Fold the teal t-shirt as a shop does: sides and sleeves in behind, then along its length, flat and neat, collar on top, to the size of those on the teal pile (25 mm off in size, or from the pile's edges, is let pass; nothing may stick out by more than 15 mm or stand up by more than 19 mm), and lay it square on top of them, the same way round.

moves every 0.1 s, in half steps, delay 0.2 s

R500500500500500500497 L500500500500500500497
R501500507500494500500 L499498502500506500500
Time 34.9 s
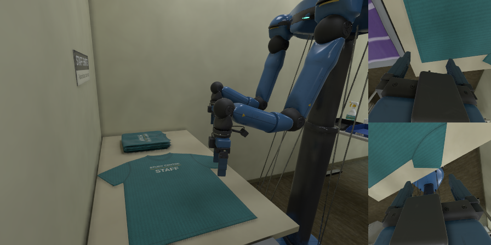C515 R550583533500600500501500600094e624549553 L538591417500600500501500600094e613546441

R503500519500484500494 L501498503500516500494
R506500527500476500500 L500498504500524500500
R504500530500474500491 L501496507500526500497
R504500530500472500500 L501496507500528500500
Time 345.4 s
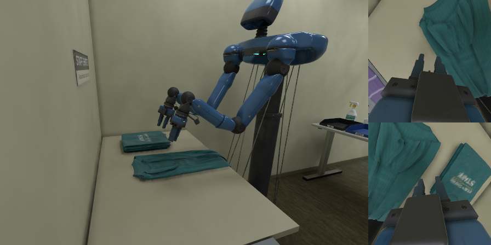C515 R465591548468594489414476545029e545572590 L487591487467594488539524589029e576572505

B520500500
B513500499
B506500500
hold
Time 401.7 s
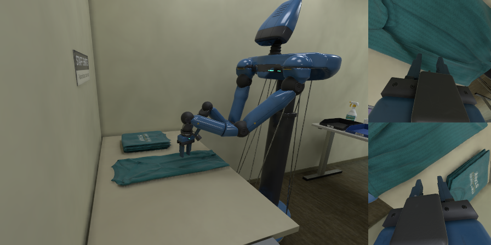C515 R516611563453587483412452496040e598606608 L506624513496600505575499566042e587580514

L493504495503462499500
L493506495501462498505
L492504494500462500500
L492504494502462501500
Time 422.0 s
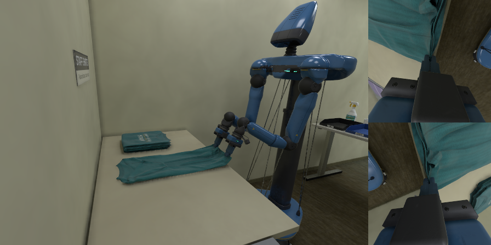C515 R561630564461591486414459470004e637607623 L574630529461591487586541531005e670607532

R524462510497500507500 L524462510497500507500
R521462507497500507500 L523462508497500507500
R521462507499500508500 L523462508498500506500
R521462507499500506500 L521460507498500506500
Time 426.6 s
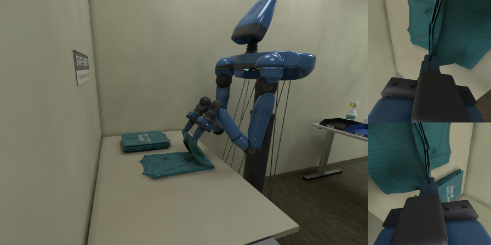C515 R505598549446582481422443474004e570608603 L517598513446582481578557527005e602608510

B509500500
B505500500
hold
hold
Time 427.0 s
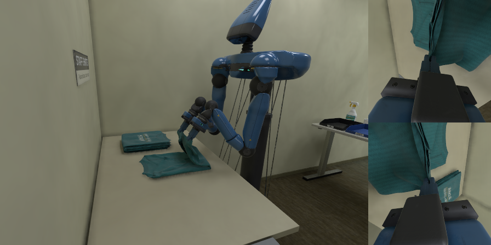C515 R498598547446582481422443474004e563608601 L511598511446582482578557526005e596608508

hold
hold
hold
hold
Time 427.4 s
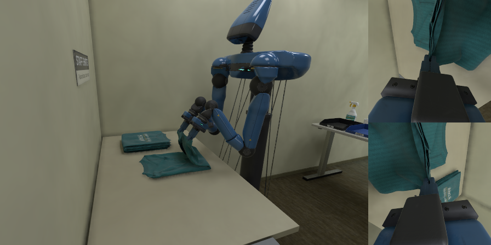C515 R498598547446582481422443474004e563608601 L511598511446582482578557526005e595608508

hold
hold
R493504497501500498500 L493504497501500498500
R483510493 L484510491502500496500
R477514488502500496500 L479514489502500496500
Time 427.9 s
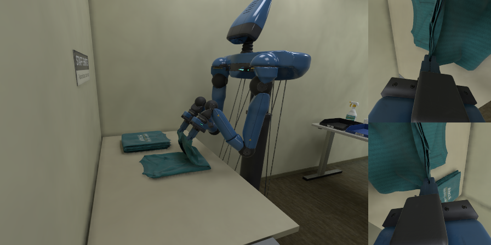C515 R498598547446582481422443474004e563608601 L511598511446582482578557526005e595608508

R475516487502500494500 L475516487502498494500
R475516487502498494500 L473518486502498494500
R473518486502498494500 L471518487501500494500
R470522485503500493500 L471520487501500492500
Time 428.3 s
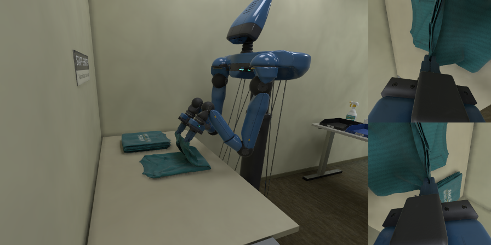C515 R493601544449584482420446473004e560608599 L506601509449584483580554528005e592608508

R465524485503500493500 L467522486503498493500
R463524486503498493500 L465526485503498493500
R464526487502498490500 L464526487504500491500
R463526486503500488500 L464528487505500489500
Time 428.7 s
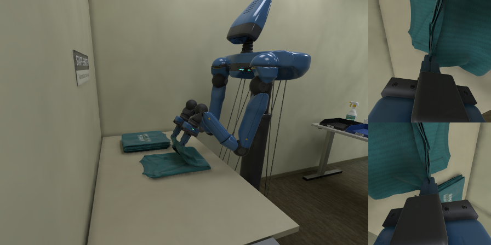C515 R487606541454587484418451471004e555607595 L499606506454587484582549529005e586607508

R460528487506500485500 L461528485505500485500
R460532487507500483500 L459530484505500483500
R458534486505500483500 L459532484507500483500
R461534485506500481500 L461534485508500482500
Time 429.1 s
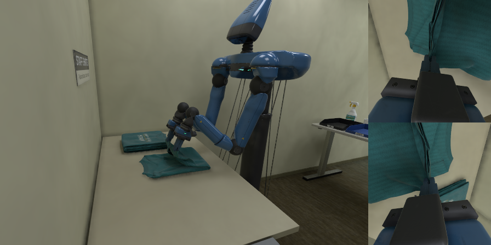C515 R478612538462592487414460469004e548604590 L491613502463592487587540531005e578605507

R463532486506500481500 L463532486506500481500
R465528489506500481500 L468528488506500481500
R471526492506500481500 L472526490508500482500
R475524491508500482500 L474524489507500483500
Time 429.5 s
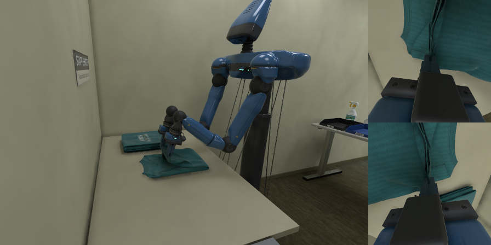C515 R469620535476597492409475467004e538600584 L482620499476597492591525533005e566601505

R477522492508500482500 L478522490505500483500
R479518493505500483500 L479520493505500483500
R481518494505500483500 L479520493505500483500
R483516495505500483500 L481518494505500483500
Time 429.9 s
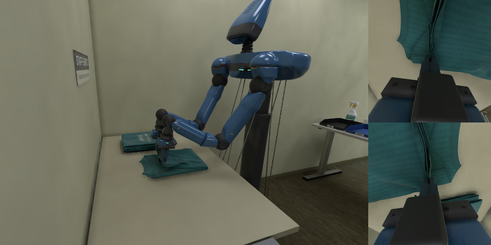C515 R463626533491600497406491466004e529594579 L476626497491600497594510534005e556595503

R483514493505500483500 L483514495507500483500
R485514494506500485500 L487512494506500485500
R488514497506500487500 L489510495506500487500
R490510498504500486500 L490508498506500487500
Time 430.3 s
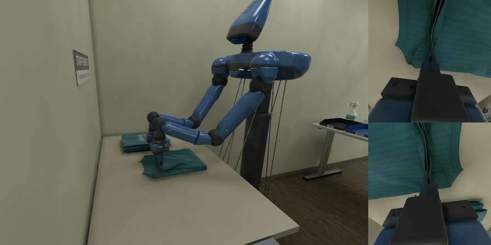C515 R459630531505600502406505466004e520588575 L471630495505600502594495534005e547589501

R493508497504500486500 L492508499504500486500
R494508498505500489500 L494508498503500488500
R496506498504500491500 L496506498504500491500
R496504498504500491500 L496504498503500493500
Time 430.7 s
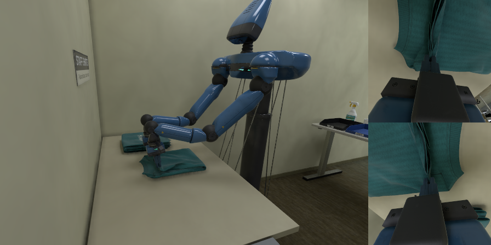C515 R456633530515599505407516467004e514581572 L469633495516599506593483533005e539582499

R499502497503500493500 L498500499502500494500
L500500500502500496500
R500500500501500498500
hold
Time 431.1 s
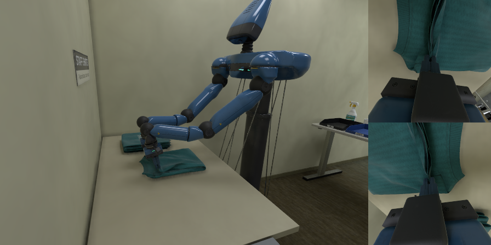C515 R455634530522597508408523467004e509576569 L468634494522597508592477533005e535577498

hold
hold
R496496498 L494498498
R493494497499500502500 L491496496498500504500
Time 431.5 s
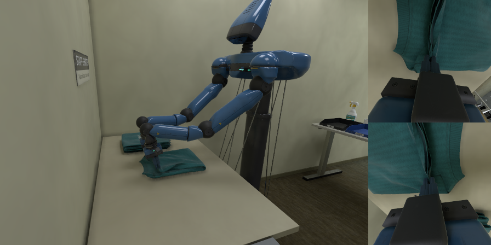C515 R455634530523597509409524467004e509575569 L468634494523597508591476532005e535577498

R488496497498500506500 L486494496498500506500
R485496495498500506500 L484496497498500506500
R483496495498500506500 L483496495498500506500
R483496495497500507500 L483498495497500507500
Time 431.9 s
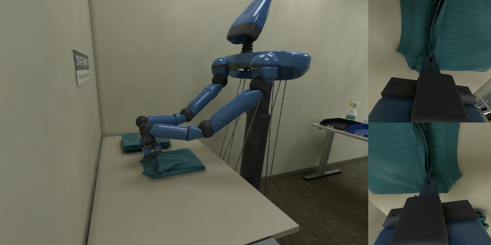C515 R454634529521598508408522467004e508574569 L467634494520598507592478533005e534576498

R483500493497500507500 L483502493497500507500
R485504494497500507500 L485504494499500508500
R485506495499500508500 L485506494499500508500
R486510496499500506500 L487510494498500506500
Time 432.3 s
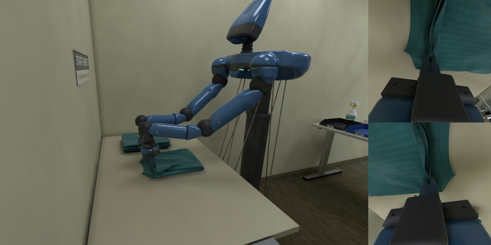C515 R450633528516599506407517467004e508573568 L463633492516599505593483533005e533575498

R489510495498500506500 L491510496498500506500
R493508497 L493508497
R498504499499500502500 L498504499499500502500
hold
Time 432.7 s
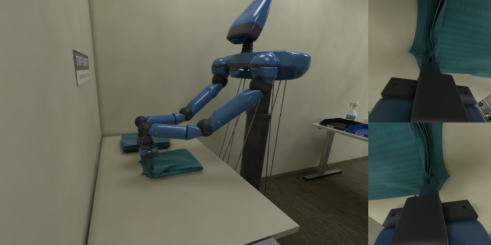C515 R447635527511599504406512467004e507573568 L460635491511599504594489533005e533575498

hold
hold
R498500499499500502514 L498500499499500502505
R498500499499500502516 L496500498499500502515
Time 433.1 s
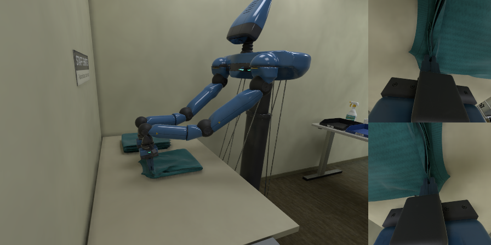C515 R446636527510599504406511466004e507573568 L459636491510599504594489533005e533575498

R496500498498500504500 L496498498498500504500
R492498499498500506526 L493498497498500506525
R490498498497500507500 L491500496497500507500
R489498495498500510513 L486498496496500509514
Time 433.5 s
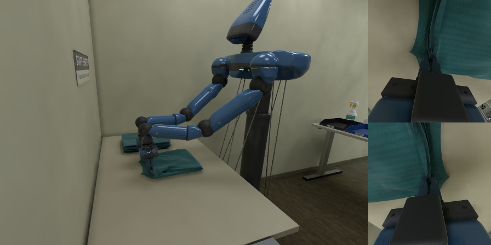C515 R446636526508600503406508466018e508574568 L459636491508600503594492533016e533575498

R485498494498500510500 L486498496498500510500
R483498493496500509504 L485496494498500510504
R483496493495500511500 L483496493495500511500
R483496495495500511500 L483496495495500511500
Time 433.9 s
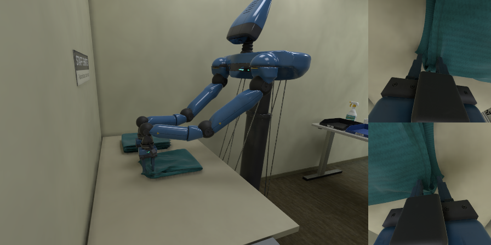C515 R443636525501600501406501466042e509575569 L456636490501600501594499534042e534577498

R483494495495500511500 L483496495497500512500
R483492495497500512500 L481492494496500514500
R485490494497500512500 L485490494495500511500
R487486494496500509505 L489486495496500509505
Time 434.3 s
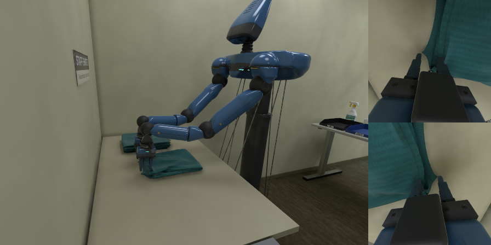C515 R439635524493600497406492466042e510576570 L452635488492600498594508534042e535578498

R493480497496500509500 L492478499497500507500
R496476498497500507500 L496474500497500507500
R500484500498500504497 L500484500498500506497
hold
